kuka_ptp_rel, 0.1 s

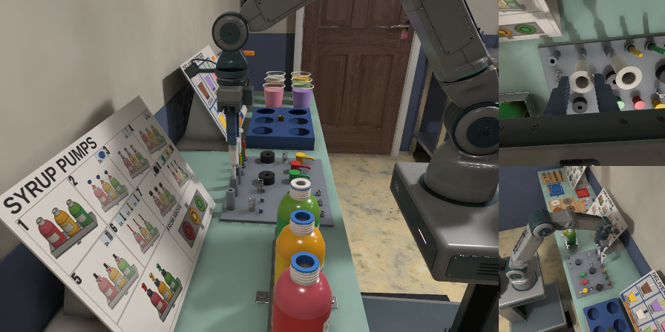R joints 10 27 16 94 -7 60 7, 582 35 964, 0 0 -100, -1 -100 0, 32. Torso joints 455. Camera 471 777 1265, 9 -89 -45, -100 -10 0

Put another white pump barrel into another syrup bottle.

PTP_REL {A1 0.01, A2 -0.49, A3 0.04, A4 -0.67, A5 0.16, A6 1.11, A7 -0.11}
GRIP(0.0)
